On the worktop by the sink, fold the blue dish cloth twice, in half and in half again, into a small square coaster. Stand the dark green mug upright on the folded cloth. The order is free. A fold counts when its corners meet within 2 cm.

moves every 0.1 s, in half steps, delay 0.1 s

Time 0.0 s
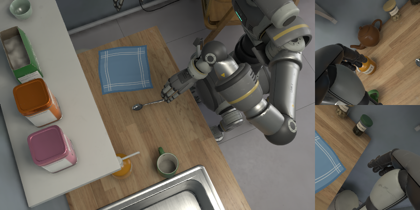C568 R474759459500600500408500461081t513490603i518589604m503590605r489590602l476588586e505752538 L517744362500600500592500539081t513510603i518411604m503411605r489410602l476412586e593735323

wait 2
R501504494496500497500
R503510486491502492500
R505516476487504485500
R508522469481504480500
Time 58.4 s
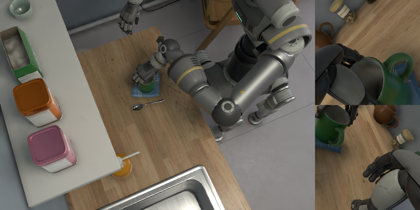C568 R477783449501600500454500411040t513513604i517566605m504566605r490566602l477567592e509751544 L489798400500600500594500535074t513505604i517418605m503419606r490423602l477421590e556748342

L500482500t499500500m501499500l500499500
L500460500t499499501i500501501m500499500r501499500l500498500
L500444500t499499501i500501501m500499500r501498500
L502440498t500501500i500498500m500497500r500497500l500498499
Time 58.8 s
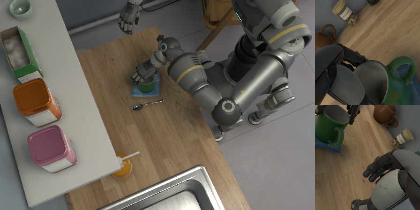C568 R476783449501600500454500411040t513513604i517566605m504566605r490566602l477567592e509751544 L489793400499600499594501535078t512508604i518416606m504418606r490421602l477420590e556745342

L510444492t500504499i500494498m500493500r500492500l500494497
L520448481t500507497i500490496m500490498r500488498l500493497
L539454465t500510495i500488494m500489495r500485496l500489494
L557462450m500491495r500489496l499488492
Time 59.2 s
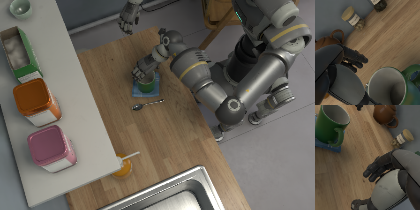C568 R476783449501600500454500411040t513513604i517566605m504566605r490566602l477567592e509751544 L492781397499600499594501535081t512512602i518409603m503409605r490411601l477415587e562740338

L567470440i499496497m500495497e577486450
L567474438e583488451
L566476442l500499499e584492457
L561478447
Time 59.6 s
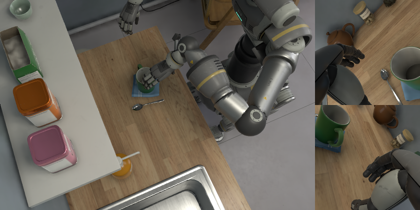C568 R477783449501600500454500411040t513513604i517566605m504566605r490566602l477567592e509751544 L506774384499600499594501535081t512519599i517403599m503403601r490402598l476405580e579738328

L547482456
L532488470
L517494485
hold
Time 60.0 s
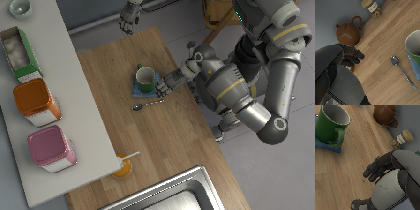C568 R477783449501600500454500411040t513513604i517566605m504566605r490566602l477567592e509751544 L515771376499600499594501535081t512519599i517403599m503403601r490402598l476405580e589738324

hold
hold
hold
hold
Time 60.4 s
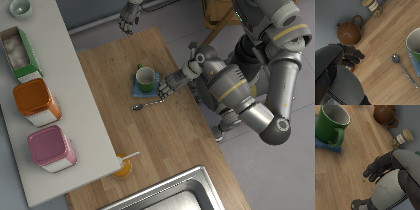C568 R477783449501600500454500411040t513513604i517566605m504566605r490566602l477567592e509751544 L515771376499600499594501535081t512519599i517403599m503403601r490402598l476405580e589738324

hold
hold
hold
hold
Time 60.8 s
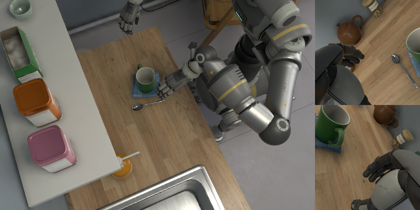C568 R477783449501600500454500411040t513513604i517566605m504566605r490566602l477567592e509751544 L515771376499600499594501535081t512519599i517403599m503403601r490402598l476405580e589738324

done
